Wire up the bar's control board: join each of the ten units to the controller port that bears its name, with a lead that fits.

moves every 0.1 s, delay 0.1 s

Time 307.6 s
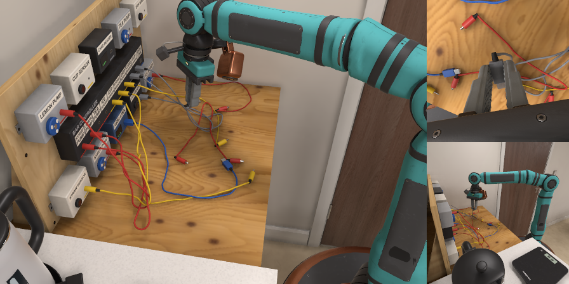C540 R482645468488599492447500585016

R503500496500474500500
R503500495500474500500
R503499496500474500500
R503499496500474500500
R504499496500473500500
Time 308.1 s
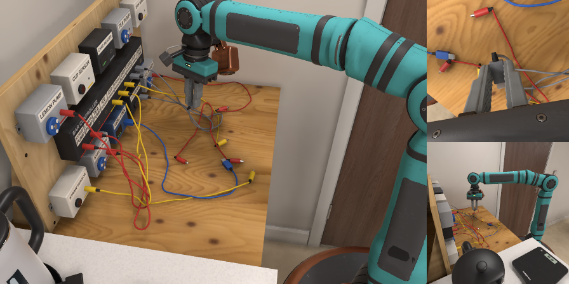C540 R483645467492599489421500562016

R504499496500473500500
R504499496500474501500
R503499496500474501500
R503499496500474501500
R503499496500474500500
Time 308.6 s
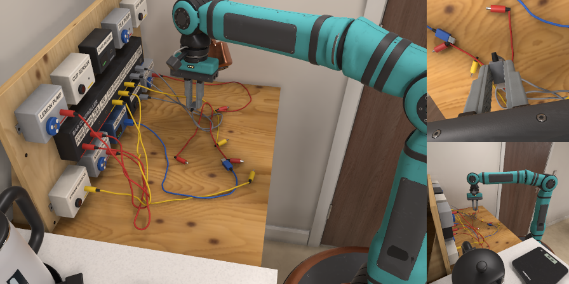C540 R484645466496599487405500531016

R503499496500474500500
R504499496500474500500
R504500496500474500500
R504500496500474500500
R504500496500474500500
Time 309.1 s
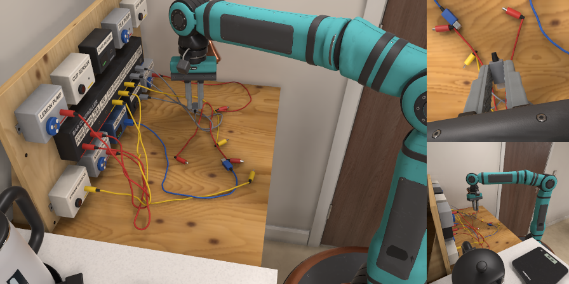C540 R485645465500599486400500496016

R504501495500474500500
R504502493500473500500
R503504491501473501500
R503506490501474501500
R504507490500474501500
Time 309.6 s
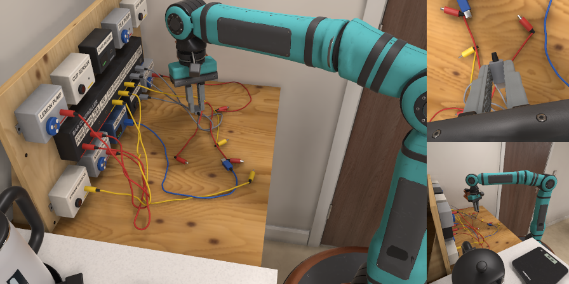C540 R486646463506599487408500462016

R504507489500474500500
R504507489500474500500
R504507489500474500500
R504508489500474500500
R504508489500474500500
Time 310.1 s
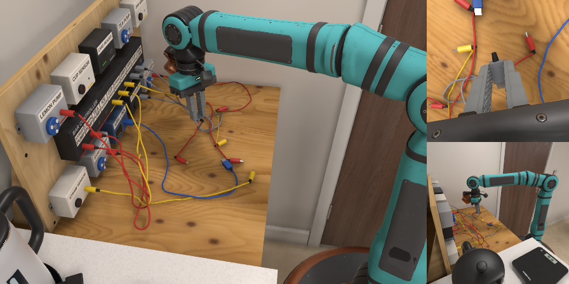C540 R487649459509599490426500432016

R504508489500474500500
R504507489500474500500
R504507489500474500500
R504507489500474500500
R503508489500474501500
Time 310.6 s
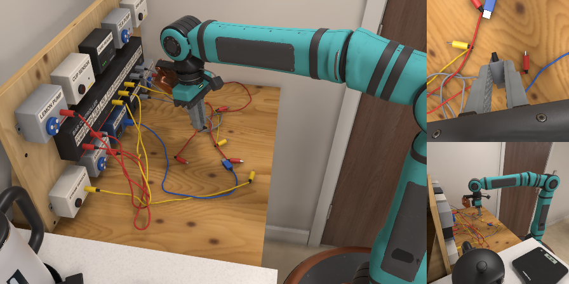C540 R488653456512599493454500411016

R503508489500474501500
R503508489500474500500
R504507490500474500500
R503507490500473500500
R504507489500473500500
